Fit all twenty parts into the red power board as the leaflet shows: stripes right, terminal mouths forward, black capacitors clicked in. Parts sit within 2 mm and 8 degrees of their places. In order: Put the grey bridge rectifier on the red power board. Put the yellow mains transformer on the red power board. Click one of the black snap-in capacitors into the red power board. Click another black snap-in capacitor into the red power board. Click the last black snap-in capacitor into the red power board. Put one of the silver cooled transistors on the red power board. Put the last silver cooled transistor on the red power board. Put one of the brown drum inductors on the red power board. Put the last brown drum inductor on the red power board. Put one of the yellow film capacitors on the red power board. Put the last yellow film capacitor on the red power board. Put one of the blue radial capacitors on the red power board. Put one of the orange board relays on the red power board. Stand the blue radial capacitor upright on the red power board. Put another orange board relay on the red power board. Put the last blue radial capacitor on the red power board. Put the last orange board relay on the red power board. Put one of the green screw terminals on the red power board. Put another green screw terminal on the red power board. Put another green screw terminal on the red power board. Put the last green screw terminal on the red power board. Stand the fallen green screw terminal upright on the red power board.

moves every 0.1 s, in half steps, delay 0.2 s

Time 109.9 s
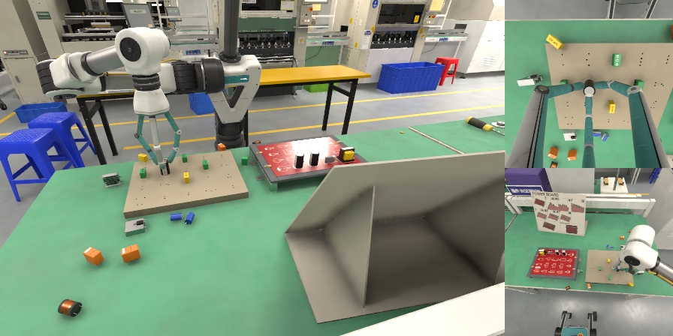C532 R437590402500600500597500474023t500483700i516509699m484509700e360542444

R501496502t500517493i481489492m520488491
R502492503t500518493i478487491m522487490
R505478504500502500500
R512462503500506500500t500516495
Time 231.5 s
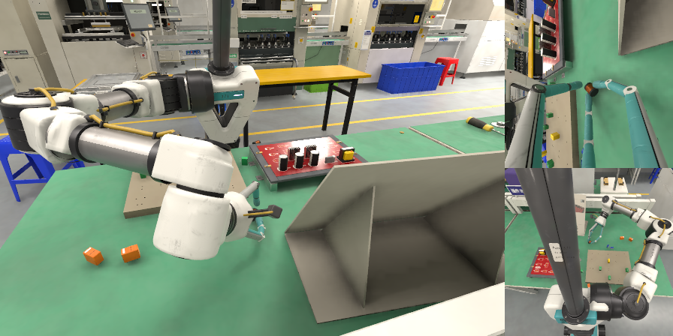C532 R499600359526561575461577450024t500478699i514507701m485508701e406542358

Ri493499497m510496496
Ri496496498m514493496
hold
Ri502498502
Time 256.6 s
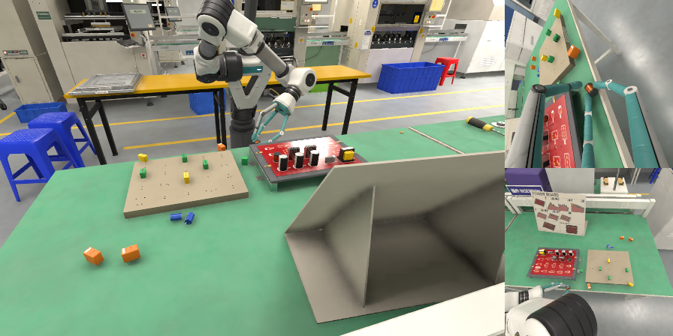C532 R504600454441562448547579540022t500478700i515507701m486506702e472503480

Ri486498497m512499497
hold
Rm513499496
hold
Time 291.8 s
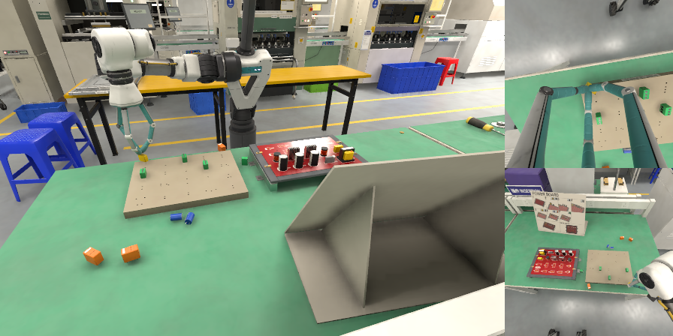C532 R415590421501600500591499459000t500495696i505502696m495503697e372541500

Rm513493495
R437518499t500507498i486493495m514493495
hold
Rm514493494
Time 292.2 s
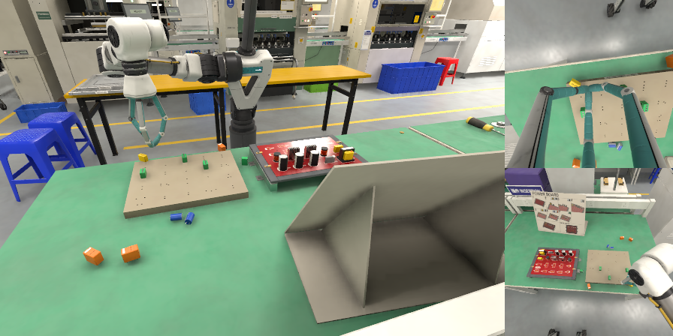C532 R421587421500600500592500461000t500495697i505502697m495502697e374540497

Rt500494503i504504502m495504502
R502488503500504500500t500488502i509507501m490506501
R502478503500508500500t500484502i514509501m486509501
R502472503500526500500t500482500i516509500m484509500e504484495
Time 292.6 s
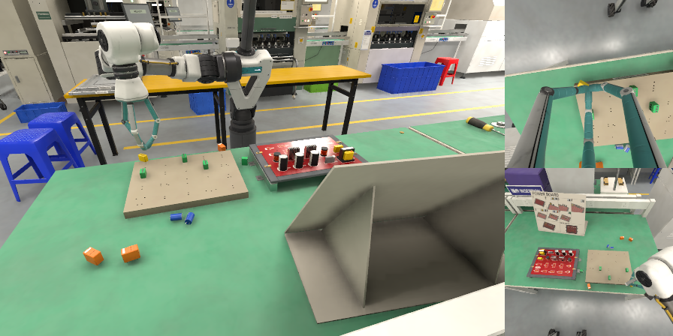C532 R418588421501600500592499461000t500494698i506502698m495502698e373541498

R500474503502548499500t500483500i516509500m485509500
R495480504502572499500t500483500i515509500m485509500
R494486505504590499500t500486500i513508500m487508500
R492492506504602499500
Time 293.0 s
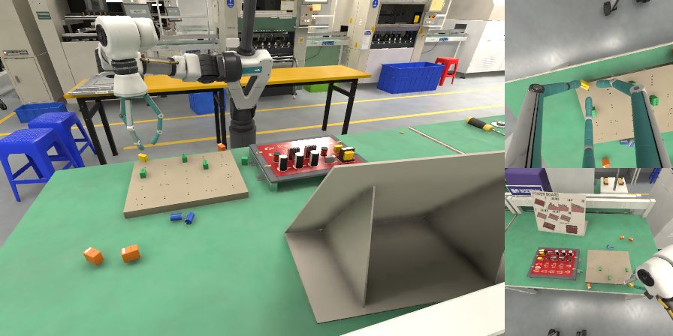C532 R418585421501600500587499450041t500472699i523513699m477513699e374539498

R492496506506606498500
R491502504506608498500e498500501
R492506503507608500500e498498501
R495508504506602501500e500498500
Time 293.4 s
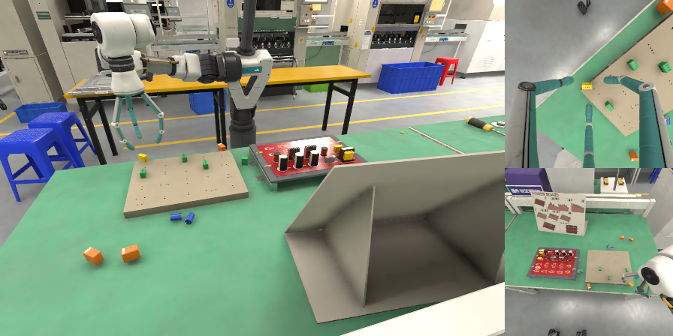C532 R417583422502600502550500413070t500459699i536521699m464521699e374539498

R498508504506596501500
R500510503506584501500
R500508503506570501500
R501512504503552500500
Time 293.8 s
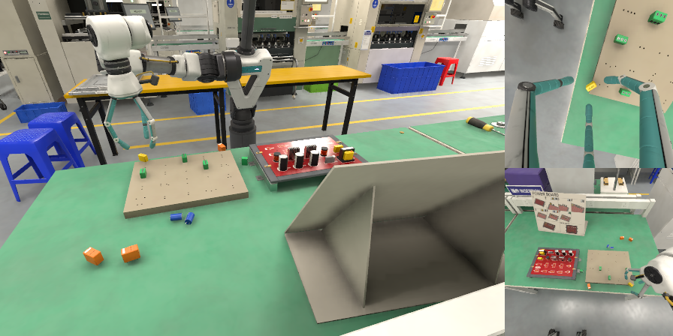C532 R416585422504600504494504400070t500458699i536521699m464521699e373538499

R502516503501532502500
R502514503
R502508503500506500500
hold
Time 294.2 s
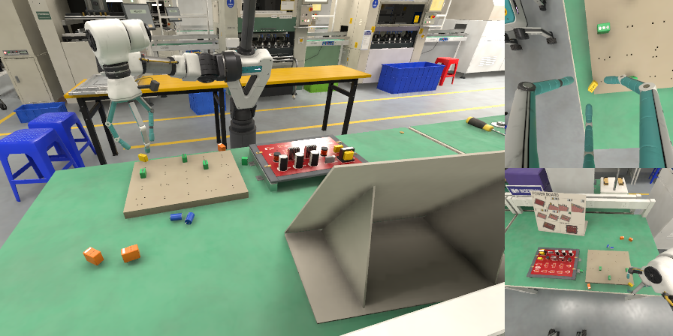C532 R416587422505600504462506408070t500458699i536521699m464521699e373539499

hold
hold
R506510505498502507500t500501500i499500500m501500500
R510524507494504512500t500506500i495497500m505497500
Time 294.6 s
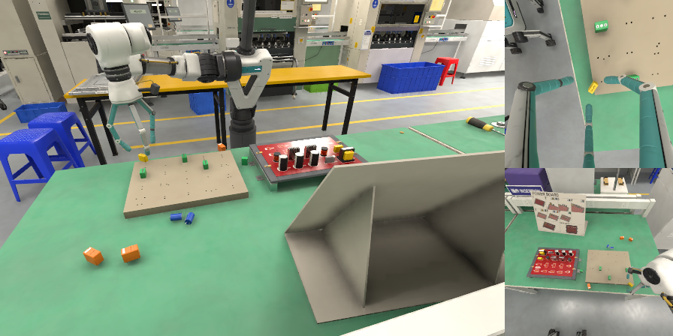C532 R416589422505600504459506409070t500458699i536521699m464521699e373540499

R510530507494504512500t500512500i490494500m510494500
R506526505t500512500i490494500m510494500
R502518503497502502500t500512500i490494500m510494500
R502512503t500512500i490494500m510494500
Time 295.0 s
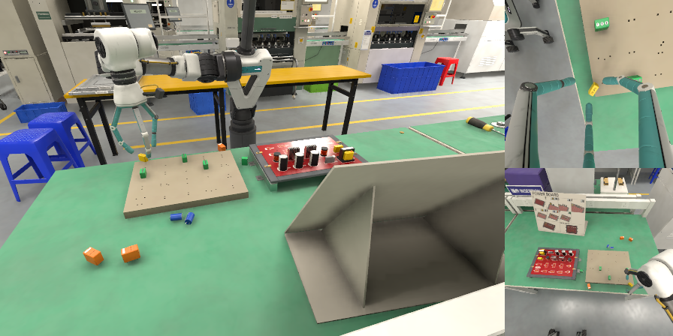C532 R416592422501600502458502409059t500465699i531518699m469518699e372541499

Rt500505500i491494500m509494500
Rt500504499i495497499m505497499
R502498503t500508498i490494497m511494497
Rt500514496i485492494m517491494
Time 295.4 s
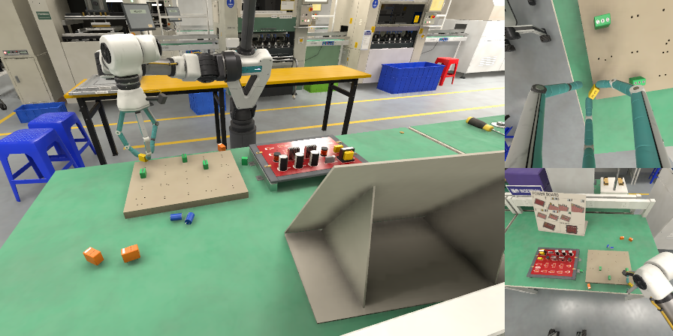C532 R417595423500600501457501410030t500479699i519511699m481511699e372542500

Ri484492494
hold
R504492505i486494495
R504490505
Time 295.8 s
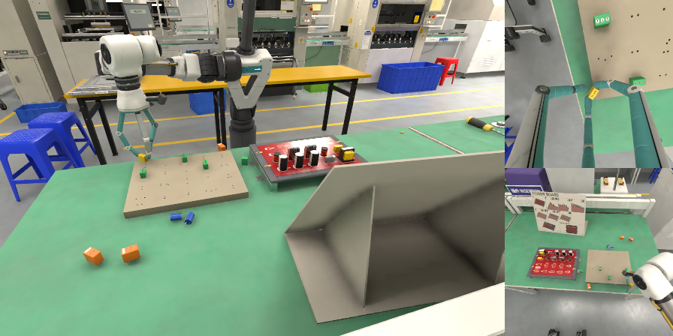C532 R416595422500600501457501410018t500491696i517507698m482508699e372542500

R504488505e502490496
R504488505
R504486505t500499500
R505484504i486495496
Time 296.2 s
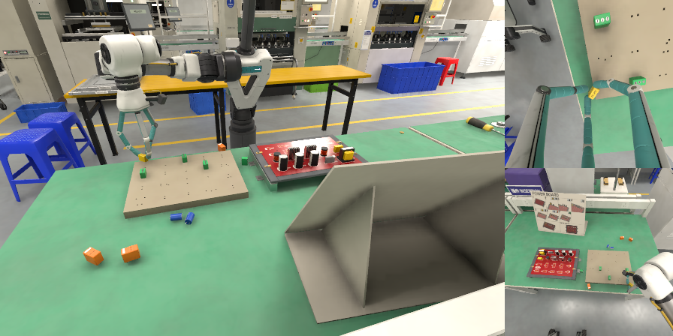C532 R416595422500600501457501410017t500493695i517506698m482507699e372542500

R508470504m515495495
R518454504500498500500
R549444506500496500500t500504500i483495495m519493494
R586450509500492500500t500490504i510507505m492506504
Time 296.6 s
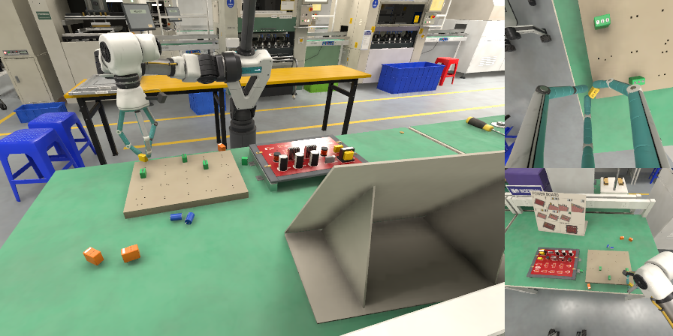C532 R417594423500600501457501410016t500492695i516504698m482507699e372540500

R620462511500488500500t500490504
R643472516500484500500m490506504e556462451
R656482517500480500500e565460443
R662490518500478500500e572460442
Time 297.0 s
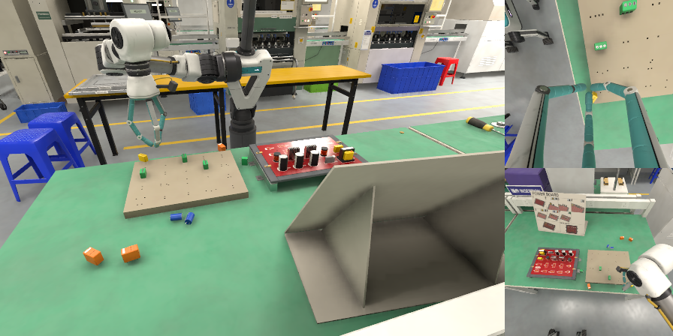C532 R428586424500600501460501408016t500484699i512507699m488507698e376536496

R663494520499478498500e575466443
R664496521499476498500e580472444
R661498521499476498500e587472443
R661498521500474497500e593472444
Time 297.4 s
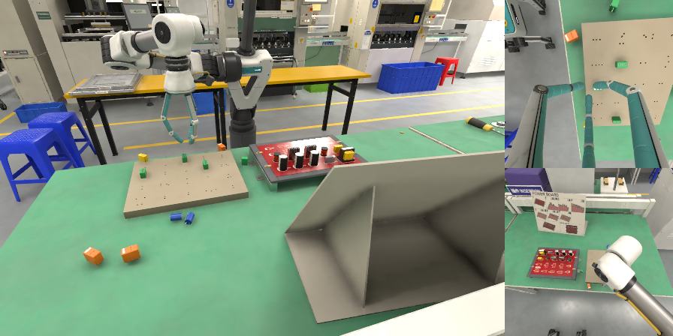C532 R453584426499600501471501404023t500482699i516509700m485509700e388529487

R661498521500474497500
R663498520499474498500
R663498520499474498500
R663498520499472498500e625488453
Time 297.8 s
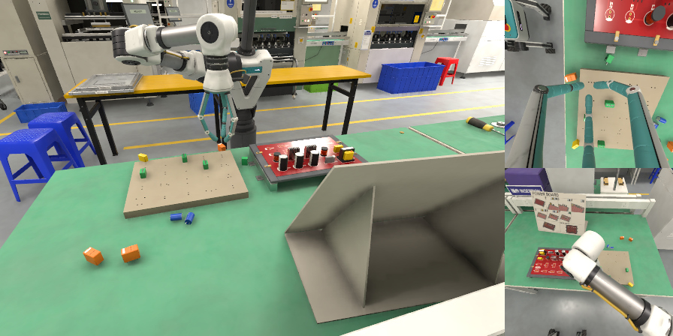C532 R479584429499600501485501401023t500482699i516509700m485509700e403524478

R662498518499472498500e626486462
R661498516499474498500
R661498516499474498500
R660500519499476498500
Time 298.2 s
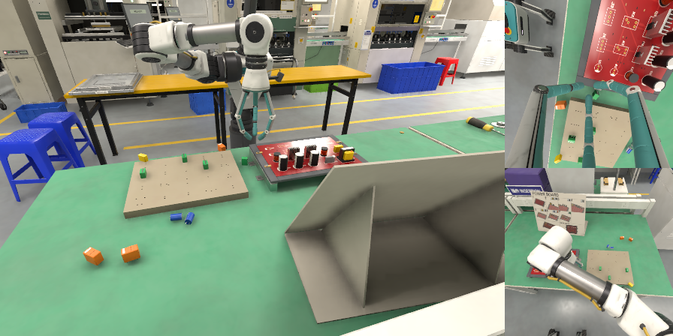C532 R505584432499600500500500400023t500482699i516509700m485509700e423521471

R661500521499478498500e647504487
R661502521499478498500e648508496
R657502519499480498500e648508506
R648502516499484498500e645514513
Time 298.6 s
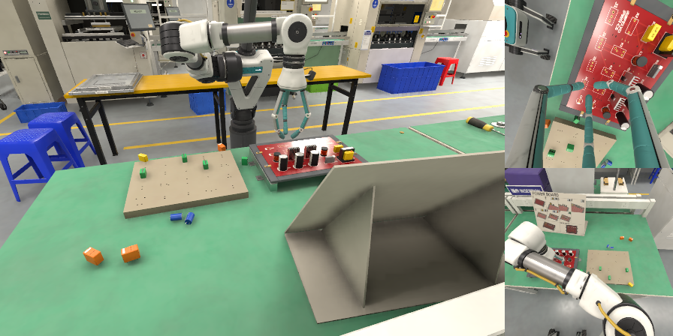C532 R531584435499600500513500401023t500482699i516509700m485509700e446520468

R628504515499488498500e629516517
R604506513499490498500e607518518
R573514511
R543520508
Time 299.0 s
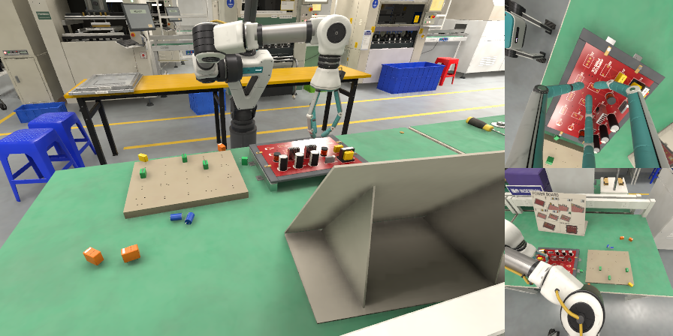C532 R555585438499600501523501403023t500482699i516509700m485509700e469521470

R521518505
hold
hold
hold
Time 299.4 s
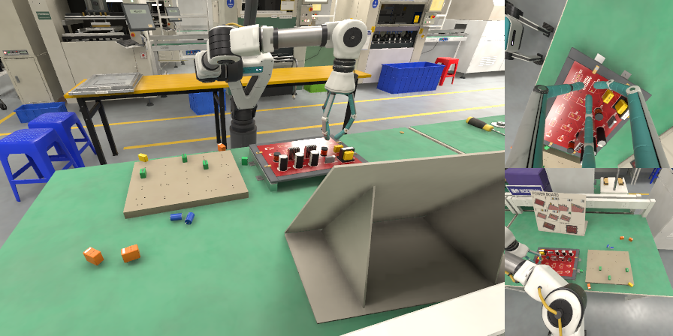C532 R564588439500600500526500403023t500482699i516509700m485509700e478523472

hold
hold
R493486500t500497500i502501500m498501500
R480474500t500492500i507504500m493504500
R446470497500504500500t500487500i512507500m488507500
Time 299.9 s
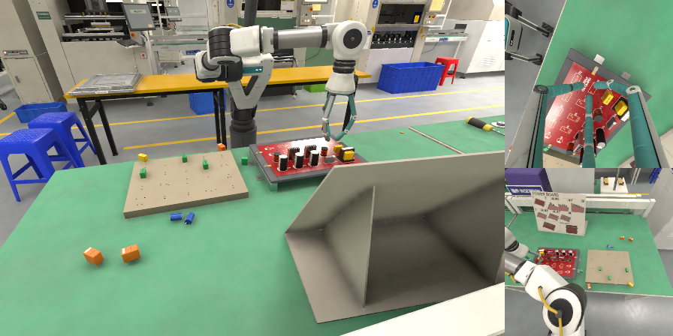C532 R564588439500600500526500403023t500482699i516509700m484509700e478523471

R409476495500508500500t500484500i515509500m485509500e414484484
R374484491500512500500t500484500i514508500m486508500e379486480
R353490489500516500500e361490483
R346492489500518500500e354496490
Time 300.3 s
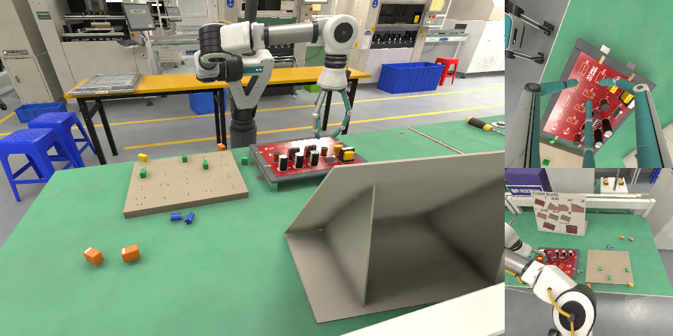C532 R555584438500600500523500403055t500466699i529517700m471517700e471521470

R343496489501520502500m498501500e357502498
R343496489501522502500e360506506
R343498489501524502500e365512512
R342498487501524502500e365516519
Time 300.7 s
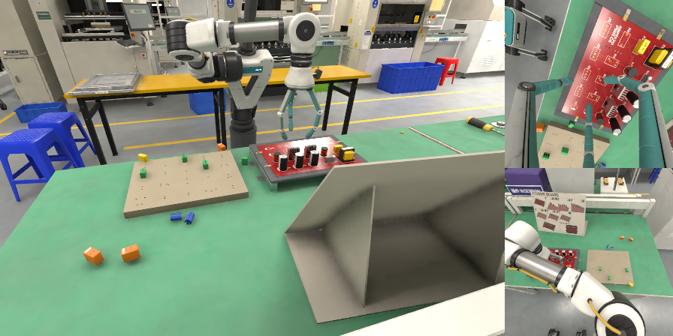C532 R530583435501600499514499401070t500458699i536520700m464521700e447519468

R342496487501524502500e368518527
R341496490501526502500e372518534
R343498489501526502500e378520540
R341498490501526502500e381524545
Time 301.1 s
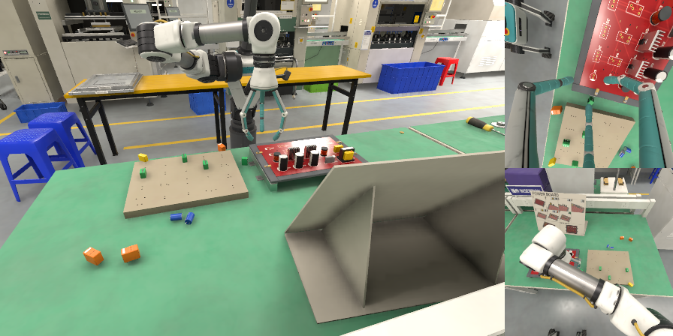C532 R504583432501600500500500400070t500458699i536520700m464521700e424521471

R341496490501526502500e391526548
R342498487501526502500e397532548
R343498486501526502500e405536550
R345496487501526502500e413534554
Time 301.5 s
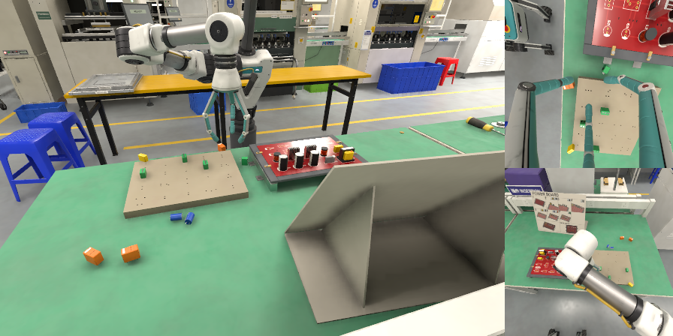C532 R479583429501600500485500401070t500458699i536520700m464521700e404524478

R343498489500524503500e417536556
R343498489500522503500e424536556
R343498489500520503500e432538552
R349500489501518502500e441538548
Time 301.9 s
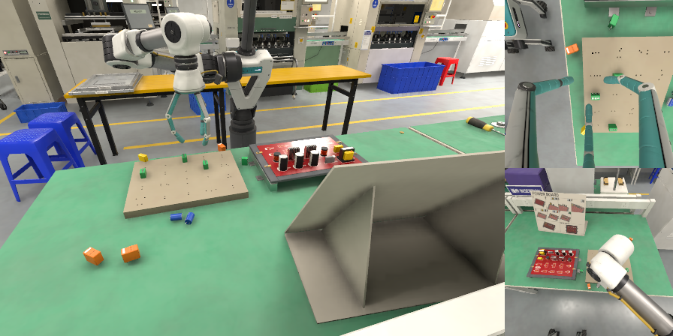C532 R453583426501600500472501404070t500458699i536520700m464521700e388529486

R357504491501516502500e450534544
R375506492501514502500e460530537
R396510494500510503500e470524530
R430518496500506503500
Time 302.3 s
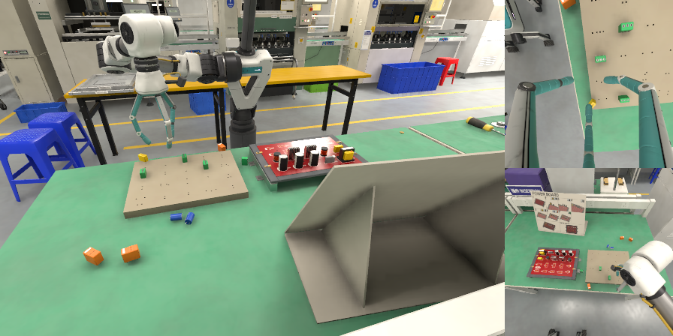C532 R429584424501600501462501407070t500458699i536520700m464521700e378535495

R462524498
R484520499
hold
hold
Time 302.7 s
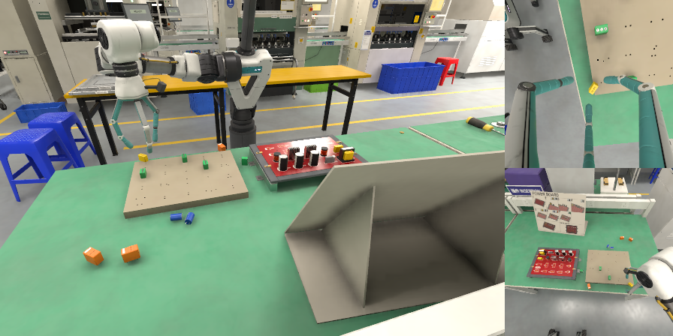C532 R417587423500600501459501409070t500458699i536520700m464521700e373538499

hold
hold
R502510503500502500500t500505500i495497500m505497500
R502524503501504502500t500511500i490494500m510494500
R502530503t500512500i489494500m511494500
